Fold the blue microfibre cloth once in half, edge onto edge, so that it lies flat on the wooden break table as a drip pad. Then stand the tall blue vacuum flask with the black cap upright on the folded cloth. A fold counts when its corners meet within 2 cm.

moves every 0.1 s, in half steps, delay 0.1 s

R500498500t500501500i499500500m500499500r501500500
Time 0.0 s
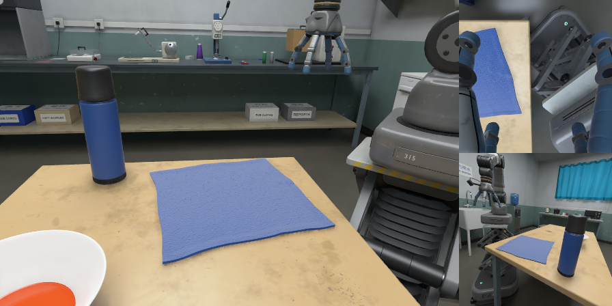C522 R558518435500600500579500439126t500427623i572500623m500572623r428500623e602432392

R496504499500492500500t500512500i488500500m500488500r512500500
R489510499500480500500
R485516500500468500500t500511499i489500499m500489499r511500499
R482518502500464500500t500507499i490500499m500490499r510500499
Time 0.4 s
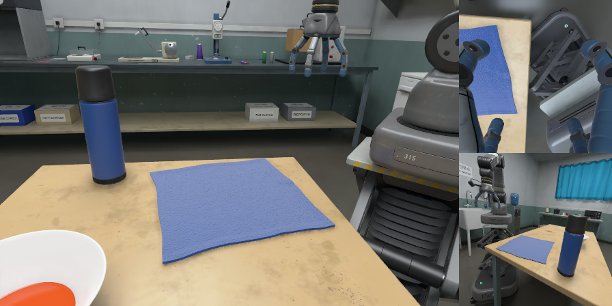C522 R555521435500600500588500453106t500440623i560500623m500560623r440500623e600432394

R481518500500462500500t500506500i489500500m500489500r511500500
R480518498500460500500t500505500i488500500m500488500r512500500
R481520500500462500500t500505500i488500500m500488500r512500500
R481520500500462500500t500507500i488500500m500488500r512500500
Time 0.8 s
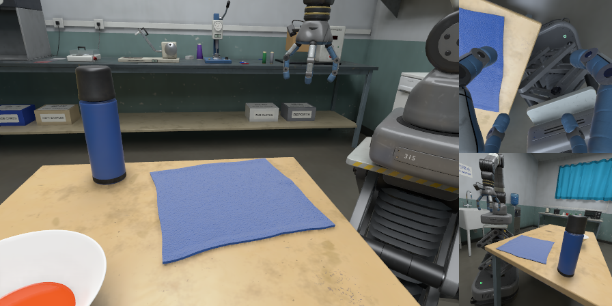C522 R552525435500600500597500477089t500446623i548500623m500548623r452500623e596433397

R481518500501462502500t500508500i488500500m500488500r512500500
R481518500501462502500t500509500i488500500m500488500r512500500
R481518500500462500500t500509500i488500500m500488500r512500500
R481520500500460500500t500509500i488500500m500488500r512500500
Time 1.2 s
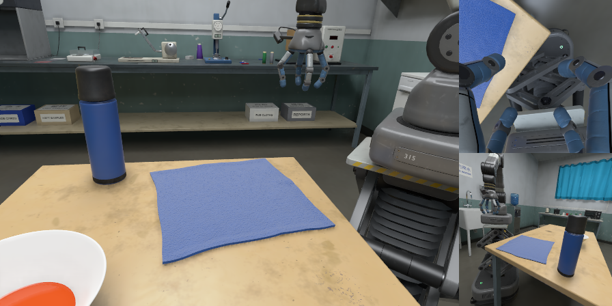C522 R547529435500600500600500506065t500456623i535500623m500535623r465500623e592434399

R481520500500462500500t500512500i488500500m500488500r512500500
R481518500500462500500t500512500i495500500m500495500r505500500
R481518500500462500500t500512500i494500500m500494500r506500500
R481518500500462500500t500512500i496500500m500496500r504500500
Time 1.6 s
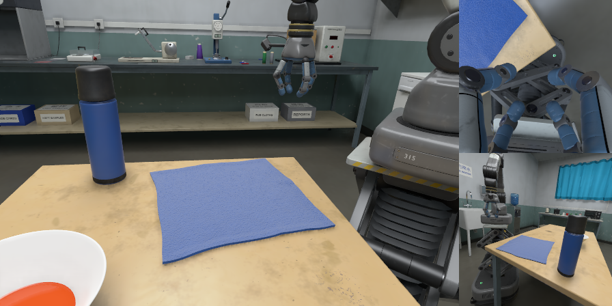C522 R543534435500600500592500538040t500471623i525500623m500525623r475500623e587436402

R483520499498462501500t500504499i490500497m500490497r510500497
R483520499499462503500t500515493i475500487m500475487r525500487
R481518500501462502500t500506498i492500497m500492497r508500497
R481518500500462500500t500514495i484500492m500484492r516500492
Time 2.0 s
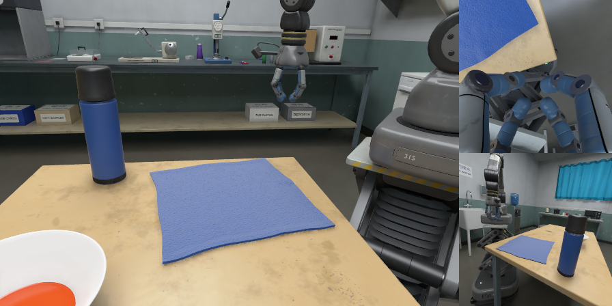C522 R539538434500600500580500560012t500483619i508500617m500508617r492500617e583438404

R480520498500460500500t500497502i507500504m500507504r493500504
R481520500500460500500t500495504i513500506m500513506r487500506
R483518499500462500500
R483518499500462500500
